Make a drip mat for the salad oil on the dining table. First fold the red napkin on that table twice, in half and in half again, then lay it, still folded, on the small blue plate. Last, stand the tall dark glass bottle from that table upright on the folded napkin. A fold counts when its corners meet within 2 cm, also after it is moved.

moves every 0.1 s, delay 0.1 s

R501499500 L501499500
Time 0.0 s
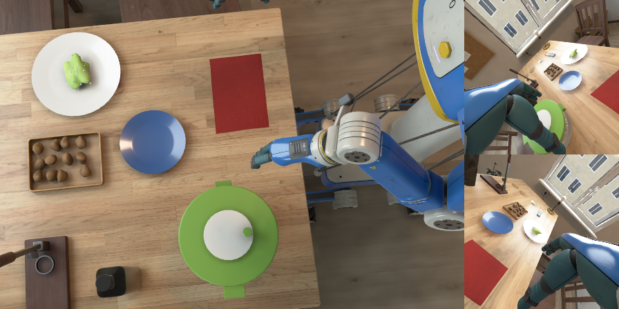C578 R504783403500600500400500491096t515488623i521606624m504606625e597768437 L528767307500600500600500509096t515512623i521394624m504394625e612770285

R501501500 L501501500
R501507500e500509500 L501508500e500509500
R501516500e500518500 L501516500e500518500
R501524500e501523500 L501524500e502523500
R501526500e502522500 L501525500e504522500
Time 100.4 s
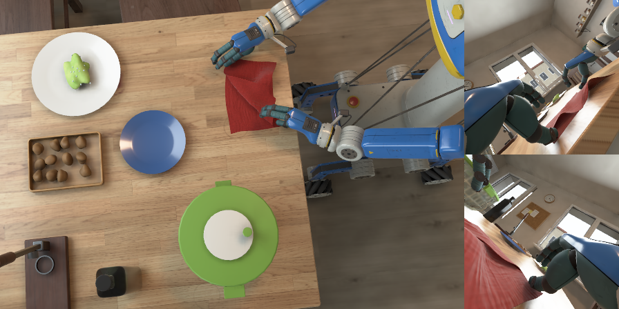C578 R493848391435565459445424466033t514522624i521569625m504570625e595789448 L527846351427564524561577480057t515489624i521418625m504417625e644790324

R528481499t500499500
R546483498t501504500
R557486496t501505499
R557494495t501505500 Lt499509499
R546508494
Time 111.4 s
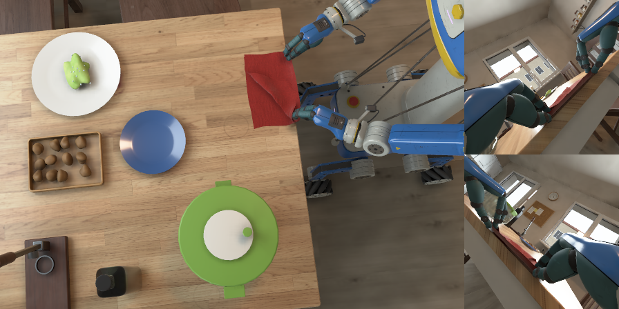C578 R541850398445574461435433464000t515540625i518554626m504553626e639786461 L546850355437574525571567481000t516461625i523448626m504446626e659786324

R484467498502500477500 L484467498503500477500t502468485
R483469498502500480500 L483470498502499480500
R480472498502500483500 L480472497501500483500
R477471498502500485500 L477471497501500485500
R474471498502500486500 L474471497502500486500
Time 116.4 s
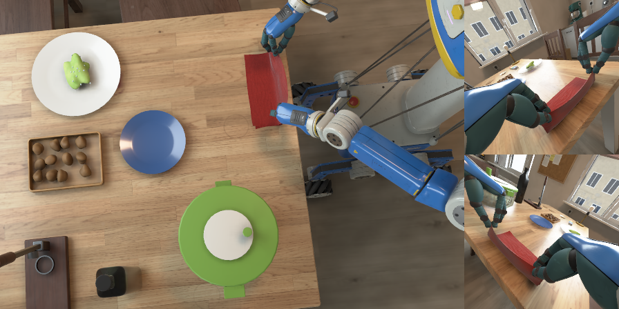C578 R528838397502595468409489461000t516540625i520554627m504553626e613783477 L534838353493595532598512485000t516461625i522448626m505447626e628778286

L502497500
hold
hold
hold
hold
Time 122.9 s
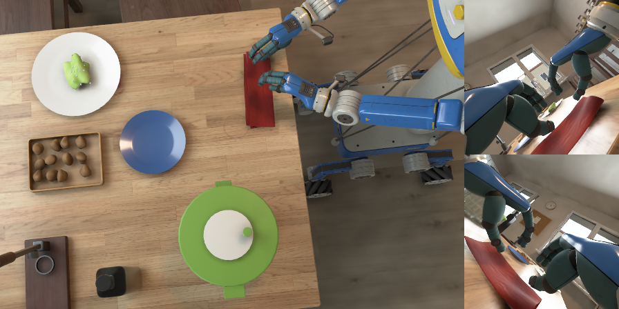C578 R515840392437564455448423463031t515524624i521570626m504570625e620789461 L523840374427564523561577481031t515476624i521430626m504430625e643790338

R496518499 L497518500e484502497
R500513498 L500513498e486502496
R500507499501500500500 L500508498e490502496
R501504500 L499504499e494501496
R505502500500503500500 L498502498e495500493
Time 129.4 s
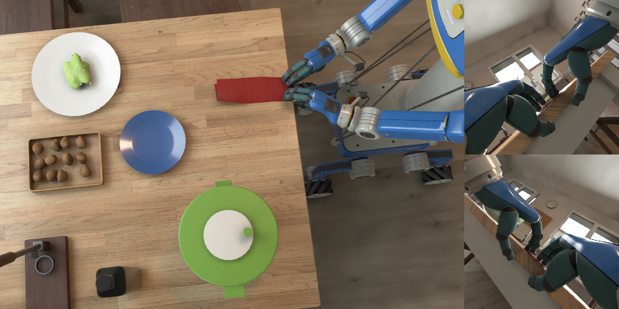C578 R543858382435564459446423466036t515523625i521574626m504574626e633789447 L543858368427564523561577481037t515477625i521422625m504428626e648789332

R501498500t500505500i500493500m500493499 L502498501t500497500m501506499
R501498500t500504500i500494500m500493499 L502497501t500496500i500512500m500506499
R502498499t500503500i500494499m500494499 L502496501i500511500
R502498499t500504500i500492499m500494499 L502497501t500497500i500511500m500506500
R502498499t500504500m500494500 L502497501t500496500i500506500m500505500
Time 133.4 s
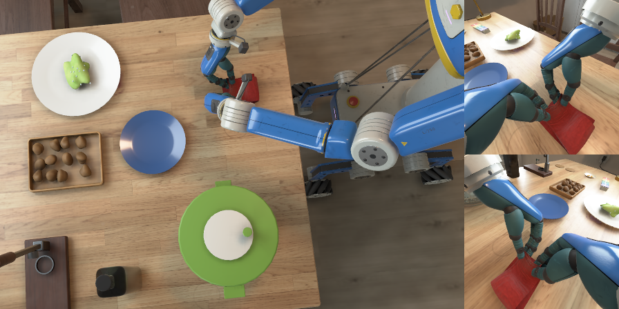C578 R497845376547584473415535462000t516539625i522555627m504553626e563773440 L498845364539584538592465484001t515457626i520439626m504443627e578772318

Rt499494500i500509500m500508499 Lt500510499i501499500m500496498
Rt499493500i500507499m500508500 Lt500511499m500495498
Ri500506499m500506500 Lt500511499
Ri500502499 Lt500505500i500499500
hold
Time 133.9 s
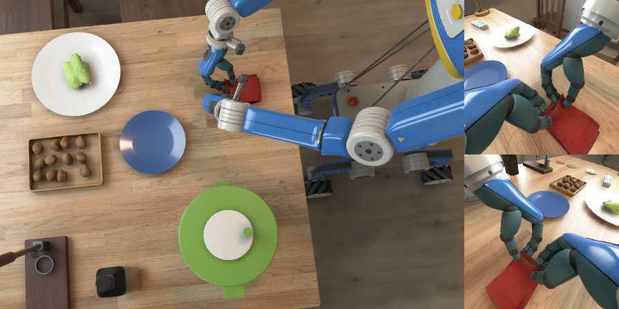C578 R496847376549583473416538462015t515532624i521562625m504561625e561771437 L497847364541583538591462484014t515467624i521439625m504439625e575770320

R500499500t500497500i500502500m500503500 Lt500502500i500497500m500497500
R495497500500500503500 L496497499500500503500
R489494499499500506500 L488495498499500506500
R484491498499500510500 L483492498499500510500
R483489498499500514500t500496500i500504500m500504500 L483489499499500514500t500504500i500497500m500497500
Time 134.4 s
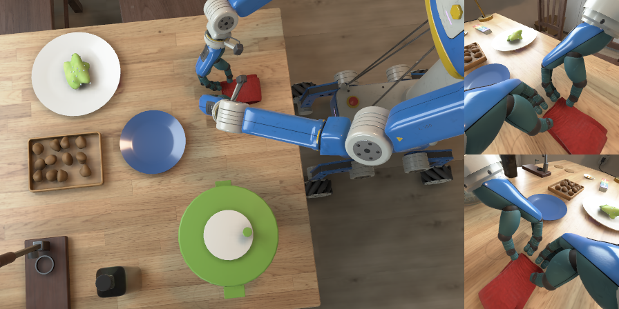C578 R492846376544585473414533462021t515529624i521564625m504565625e560771437 L493846363536585537593467485020t515471624i521435625m504435625e574770320

R490487499499500516500t500495500i500506500m500505500 L492487499498500516500t500506500i500495500m500495500
R501485500498500517500 L501484500498500517500t500505500
R510481501498500519500 L510481501498500519500
R514479501497500520500 L513479501498500520500
R515480501497500521500 L515481502498500521500
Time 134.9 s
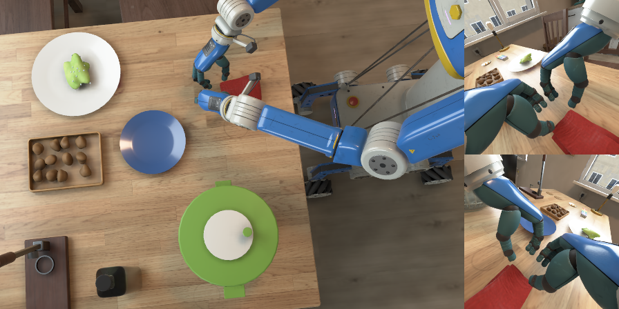C578 R488841375521593471408508461031t515524624i521570625m504570625e569777445 L490841363512593534599492485031t515476624i521431625m504430625e584776314

R516484501497500522500 L516485502498500521500
R519490502498500522500 L519490502498500522500
R522494503497500523500 L522493502498500523500
R527496504497500523500 L528495502498500524500
R533496506497500524500 L533496502498500524500
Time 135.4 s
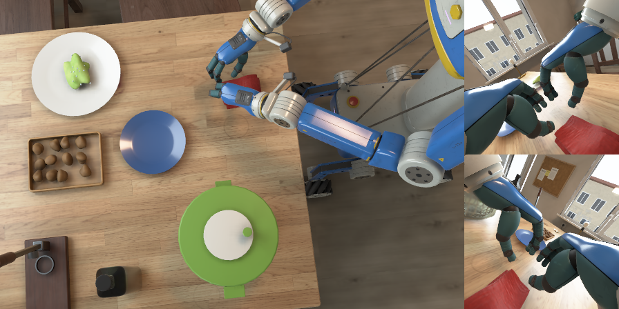C578 R497834376480591465414466462031t515524624i521570625m504570625e590787453 L498834364472591529593534485031t515476624i521430625m504430625e606786311

R538497508497500525500 L538498502498500524500
R541499509497500525500 L541499502497500525500
R545501510498500526500 L546500502497500526500
R546501510498500526500 L547501502497500526500
R534501508498500518500 L533501501498500518500
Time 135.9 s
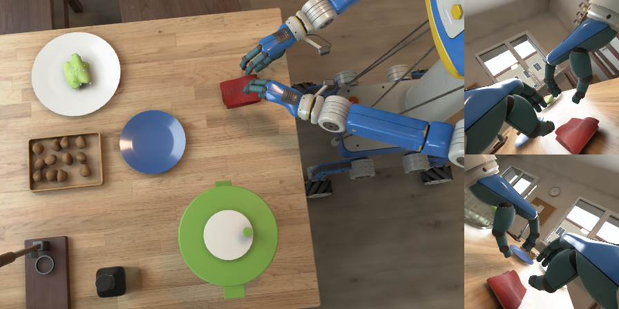C578 R516832381443572460437430465031t515524624i521570625m504570625e620790453 L517832365435572524570569481031t515476624i521430625m504430625e637790321

L515501501
R501500500
L498501500500500500500
hold
hold
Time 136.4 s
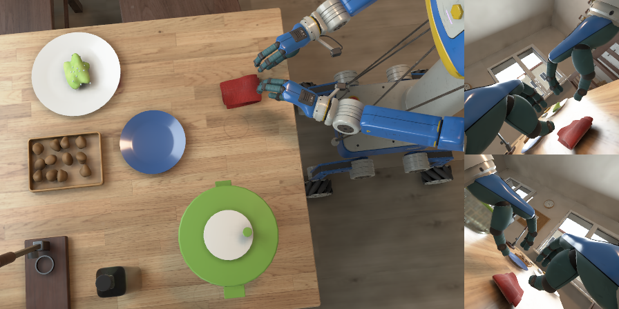C578 R521832383435564459446423466031t515524624i521570625m504570625e629790452 L523832365427564523561577480031t515476624i521430625m504430625e645790325

R476500489500494500500 L489500503500499500500
R451503478500489500500 L477502505500498500500
R442506476500489500500 L471506507
R451510480500491499500 L475509506500498499500
R467510485500493500500 L484510503
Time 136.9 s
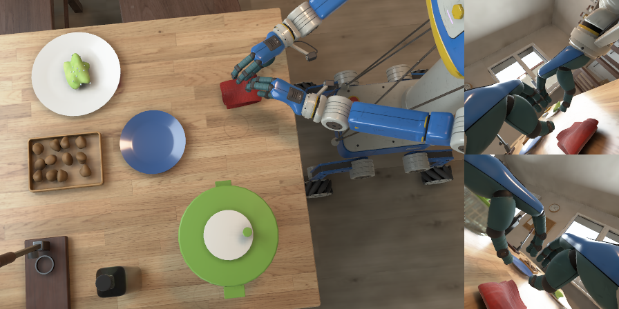C578 R504835374441564451450423460031t515524624i521570625m504570625e607790453 L514834367426564522561577481031t515476624i521430625m504430625e638791329

R482510491501495500500 L493511502
R494517495 L499517501
R498522497 L500523500
R500522498 L499522499
R500516498 L499516499
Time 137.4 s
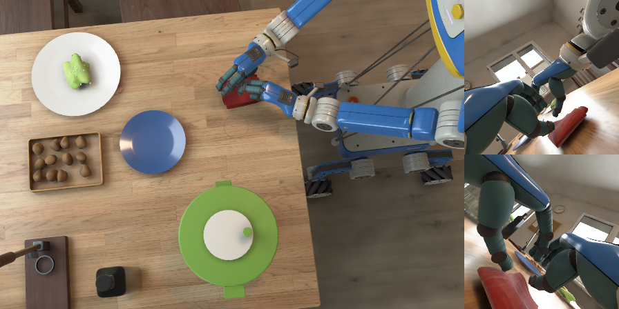C578 R496844370444564448453423456031t515524624i521570625m504570625e590787447 L510844367426564521562577482031t515476624i521430625m504430625e629791332

R500509497 L500509499
R502504498500501500500 L501505499
R508502502 L504502497
R513501506500502500500t500497500 L507501496500500500500
R516501509500503500500t501496501 L510501496t500504501
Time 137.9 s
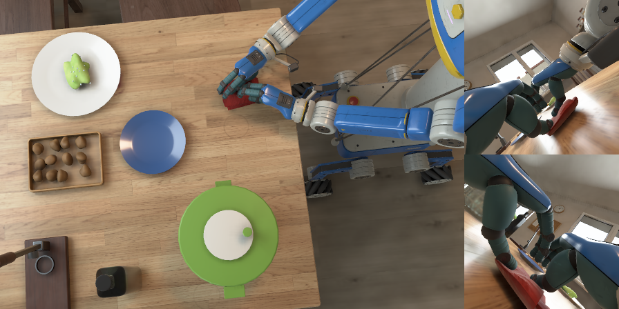C578 R498847370443564449453423457028t515527624i521570625m504570625e588787443 L511847367426564521562577482028t515473624i521430625m504430625e626791333

R517500509500504500500t500494501 L511501497500501500500t500505501
R519500509500504500500 L510501497t500507501
R520500509500504500500t500493501 L510501498
R520500509500504500500 L509501498t499508501
R520500508500505500500t501492501 L509501499500501499500t499509501
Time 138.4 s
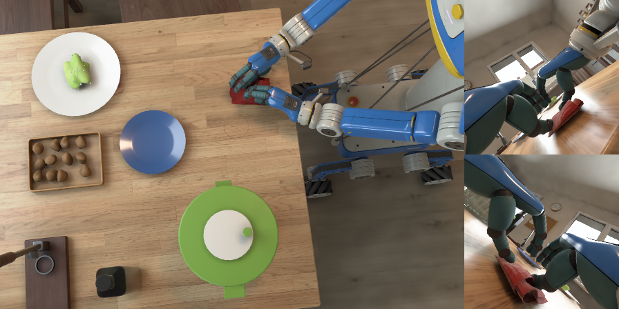C578 R506847374440564452450423460029t515526624i521570625m504570625e600790446 L515847366426564522561577482028t516473624i521430625m504430625e630791331

R521500508500505500500 L509501500
R521500507500505499500 L509501501500501500500t499509501
R522501507501505499500t501492501 L509501501500501500500t500509501
R523501506501505500500t501492502 L509501502499502500500t500510501
R523501506500504500500t501492502 L510502503499503500500
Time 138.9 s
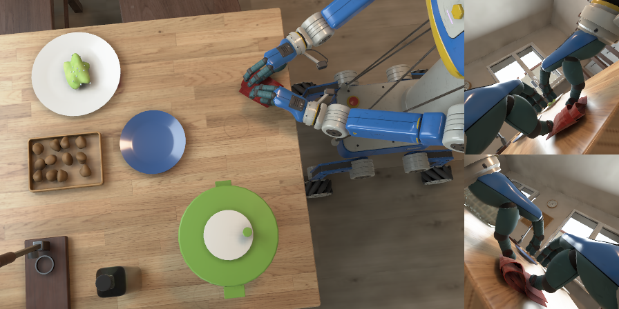C578 R516847378436564458447423465030t515525624i521570625m504570625e614791447 L519847366427564523561577481029t514475624i521430625m504430625e634791330

R523501505 L510502504500504499500
R524501505t501491501 L510502505500505499500t501509502
R524502504500501500500 L510502506500505499500t501510502
R524502503 L510502506500505500500
R522501502501501499500 L510503506500505500500t502509501
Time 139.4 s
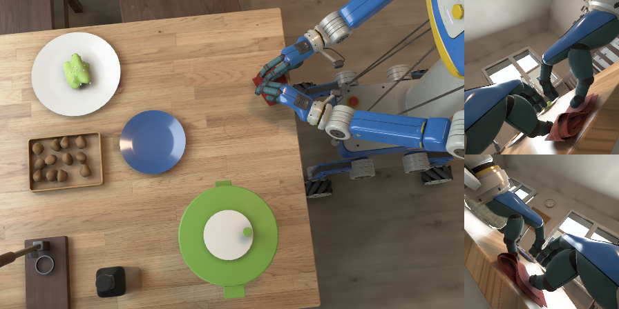C578 R527847381434563460446423467030t515525625i521570625m504570625e626790447 L523847369429564528559577476031t514476625i521430625m504430625e636791326

R516501502501501499500t502490501 L507503504t503509501
L504503502
hold
hold
R501501500 Lt503509500
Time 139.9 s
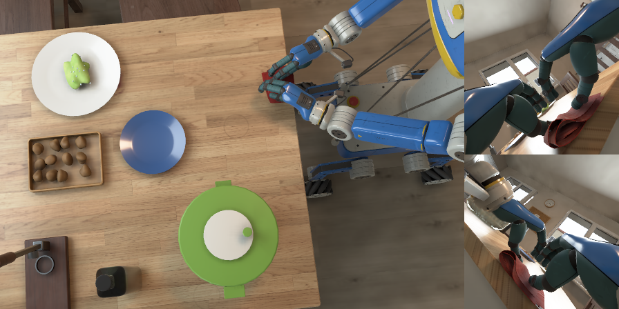C578 R531847381434564461445423467031t515524625i521570625m504570625e632790447 L525847370429564531558577474031t515476625i521430625m504430625e636791324

R501500500
R501500501t501490500
R500500501 Lt502510501
R499501502
R498501503t501493501
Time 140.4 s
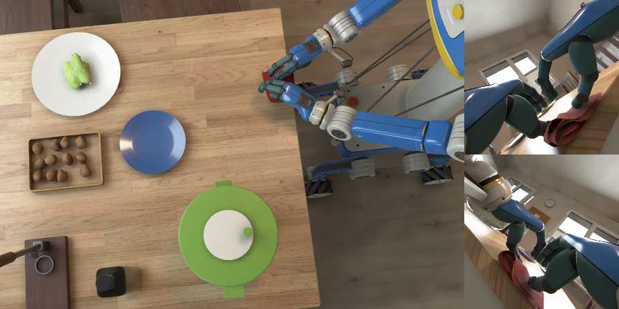C578 R531847381434564461445423467033t515522624i521570625m504570625e632790447 L525847370429564531558577474031t516476624i521430625m504430625e636791324

R496501504
R495501505t500494501
Rt499495501
hold
Rt497496500 Lt501509501
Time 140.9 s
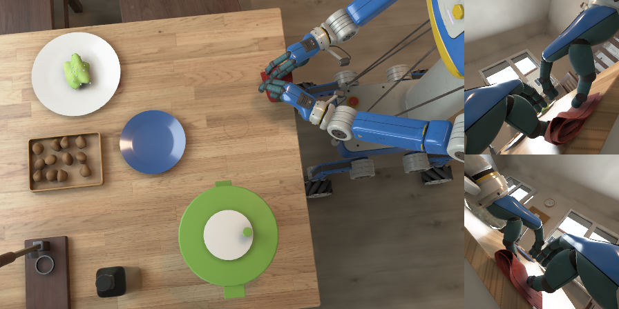C578 R530847383434564461445423467033t517522624i521570625m504570625e630790448 L525847370429564531558577474031t516476624i521430625m504430625e636791324

Rt496496500
Lt500509501
R499496501t496496500 L502497501
R499486501t496497501 L502488501
R500480501 L501481500t500508501
R501479501t500502500 L501480500
R504482502t502504499 L504482499t500497500
R509486505t502504499 L510486497t500493499
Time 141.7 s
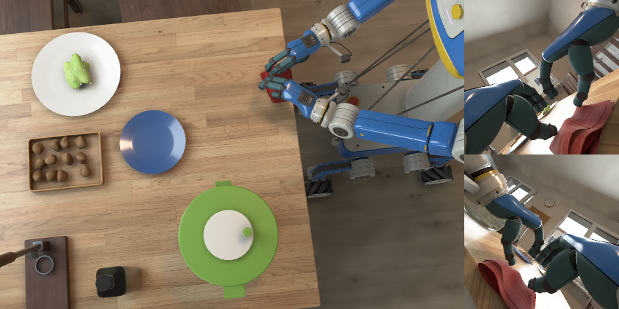C578 R529841383434565461445424467036t513519625i521570625m504570625e633789450 L525841370430564531559577474039t516485625i521430625m504430625e639790322

R511491506 L511490496t499492499
R506495504 L507495498
hold
Lt500499500
R500499500
